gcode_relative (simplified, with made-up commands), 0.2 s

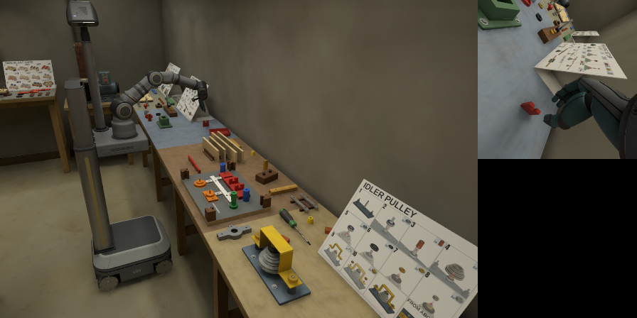R 615 183 130, 25 -2 -97, 10 100 0, 27, tips 13 20 104, 18 59 105, 3 58 105. Base. Camera -89 -1881 765, 39 82 -42, 91 -42 2

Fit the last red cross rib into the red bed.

G91 G1 X6.2 Y11.3 Z-18.6 A0.0 B-0.1 C0.9 S26.6
